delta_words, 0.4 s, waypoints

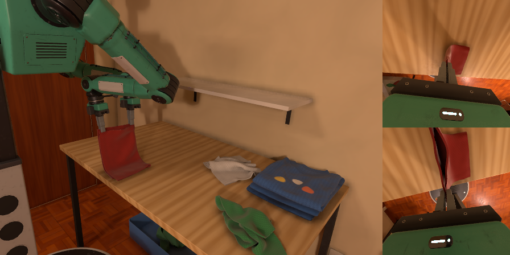R -390 390 1100, 15 99 -6, 71 -15 -69, 4. L -284 388 1215, 5 99 -13, 72 -13 -68, 3. Base. Camera 584, 1 32 95, 100 -4 0

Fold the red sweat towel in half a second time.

R left 11 down 38 away 11 tipaway 2 tipleft 3 close 3 L left 12 down 38 away 11 tipaway 3 tipleft 2 close 1 B500500500
